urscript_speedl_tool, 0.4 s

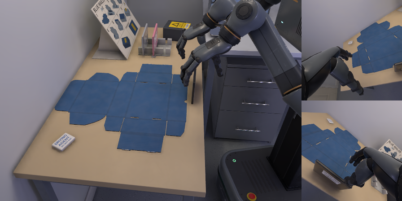R 150 532 947, -1 100 -1, -100 -1 9, 47, tips 17 15 123, 26 79 125, 6 79 125, -15 78 121. L 150 467 699, 0 100 0, 99 0 14, 96, tips 17 13 122, 29 -106 123, 6 -107 125, -18 -107 121. Base. Camera 699, -2 63 78, 100 3 0

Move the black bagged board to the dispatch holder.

speedl(in_tool([0.071, -0.054, 0.039, 0.01, 0.01, 0.01]), a=5) # right
rq_move(129) # right
set_thumb([0.000, 0.000, 0.000]) # right
set_index([0.000, 0.000, 0.000]) # right
set_middle([0.000, 0.000, 0.000]) # right
set_ring([0.000, 0.000, 0.000]) # right
speedl(in_tool([0.000, 0.000, 0.000, 0.00, 0.00, 0.00]), a=5) # left
rq_move(0) # left
set_thumb([0.000, 0.000, 0.000]) # left
set_index([0.000, 0.000, 0.000]) # left
set_middle([0.000, 0.000, 0.000]) # left
set_ring([0.000, 0.000, 0.000]) # left
set_base([0.000, 0.000, 0.000])
